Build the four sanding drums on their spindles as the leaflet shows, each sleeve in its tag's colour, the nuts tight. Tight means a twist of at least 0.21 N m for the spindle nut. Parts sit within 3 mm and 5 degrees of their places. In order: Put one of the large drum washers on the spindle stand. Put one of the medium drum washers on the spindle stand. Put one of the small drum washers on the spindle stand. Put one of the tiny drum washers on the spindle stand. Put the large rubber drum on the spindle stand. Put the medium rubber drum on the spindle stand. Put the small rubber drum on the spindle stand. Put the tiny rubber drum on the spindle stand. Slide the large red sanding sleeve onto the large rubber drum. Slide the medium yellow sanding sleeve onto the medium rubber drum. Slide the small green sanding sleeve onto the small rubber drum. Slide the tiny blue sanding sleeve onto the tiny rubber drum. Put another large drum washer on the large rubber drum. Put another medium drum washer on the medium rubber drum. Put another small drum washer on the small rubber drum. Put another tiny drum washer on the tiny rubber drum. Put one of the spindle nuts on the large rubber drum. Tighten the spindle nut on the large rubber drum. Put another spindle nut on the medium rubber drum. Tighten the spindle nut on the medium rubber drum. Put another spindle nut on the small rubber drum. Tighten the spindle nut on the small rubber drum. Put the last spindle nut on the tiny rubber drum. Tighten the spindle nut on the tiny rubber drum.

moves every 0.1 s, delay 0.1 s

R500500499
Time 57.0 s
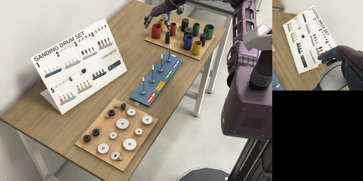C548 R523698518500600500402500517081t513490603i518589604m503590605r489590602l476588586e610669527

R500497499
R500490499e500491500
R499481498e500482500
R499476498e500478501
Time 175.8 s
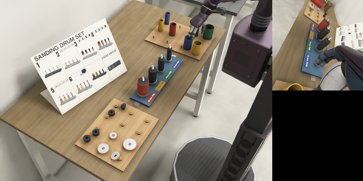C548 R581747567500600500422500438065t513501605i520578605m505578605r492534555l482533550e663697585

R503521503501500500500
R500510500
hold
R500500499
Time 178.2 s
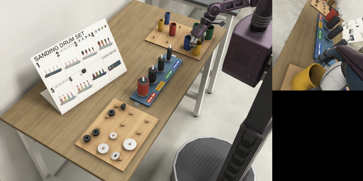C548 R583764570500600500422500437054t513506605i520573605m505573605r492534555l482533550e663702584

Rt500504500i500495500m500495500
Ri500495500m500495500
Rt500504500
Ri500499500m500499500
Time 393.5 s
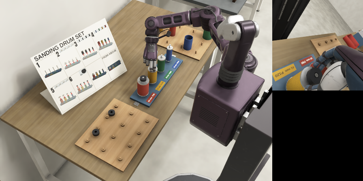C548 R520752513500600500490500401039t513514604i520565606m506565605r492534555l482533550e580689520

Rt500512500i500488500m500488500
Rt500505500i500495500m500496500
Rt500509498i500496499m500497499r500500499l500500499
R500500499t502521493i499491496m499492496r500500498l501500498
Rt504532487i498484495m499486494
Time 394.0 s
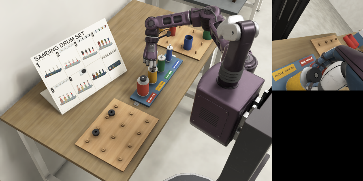C548 R520752513500600500490500401028t513519605i520559606m506559605r492534555l482533550e580689520

R500499498500504500500t504531487i498484495m499486494r500500498l501501498
R500499498500522500500t504531487i497482494m500484494r500500498l501500498
R500499498501543500500m500485494r500500498
R500499498501555500500r500500498l500500498
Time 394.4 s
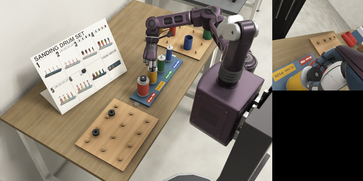C548 R520752514501600500479500402024t513522604i520558605m505558604r492534553l483533547e582689521

R500500498500556501500r500500498l500500498
R500500499500551501500e532479498
R500500499500545501500t504532486r500500498l500500498
R499500499500541500500
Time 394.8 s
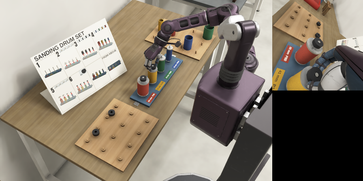C548 R520752513500600500418501443024t512521604i519558605m505558604r492534550l482533545e598685521

R500499499500536500500
R500500498500532500500r500501499l500501499e502487498
R499500498499530500500e508508500
R500500498499534500500e512527502
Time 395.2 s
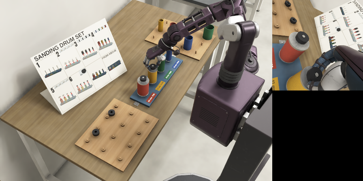C548 R520752513501600500400501490024t512521604i519558605m505558605r492534549l482533544e601676520

R500500499500544499500t507532486i499483495r499501499l500501500e507532503
R499500500501553500500
R499499500501557500500e475514503
R499500500501558500500e459499502
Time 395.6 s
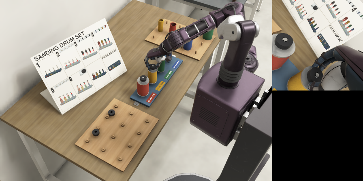C548 R520752513501600499411501545024t509522604i521557605m506559605r491535548l482535543e602686521

R499500499501559499500t510531486m498483493r500501499e443480498
R500500500501550499500e442466492
R501499501502530499500t514532486i496485495e462473492
hold
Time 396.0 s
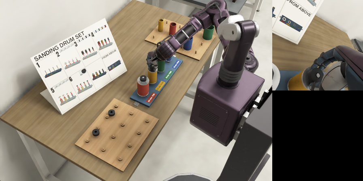C548 R519752513500600499467501594022t507523603i522555605m505559605r491536547l482535543e582680520

Rt515531486
hold
R502499501500502499500t513528489i497488496m500485494
Rt505512497i498495498m500494498
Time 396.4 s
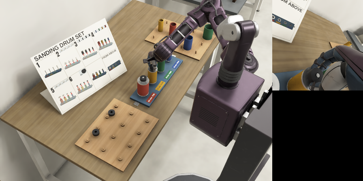C548 R519752513499600500475500597022t508522604i521555605m504559605r491536547l482535543e579677519

Rt499500500i500501500m500501500
Rt499498500i500503500m500503500
Rt500496500i500504500m500505500
Rt502492500i499508500m500508500r500498502l500500501
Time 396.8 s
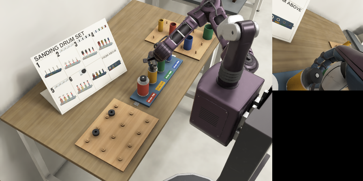C548 R520752513500600500476500597027t507519604i522557605m504560605r491536547l482535543e579677519

Rt504493500i498507500m501503500r500497503l501498503
Rt504496500r500499505l500498505
R500500498500499500500t503500500i499501500r500500503l500499503
R500500498500485500500r500500502e511493501
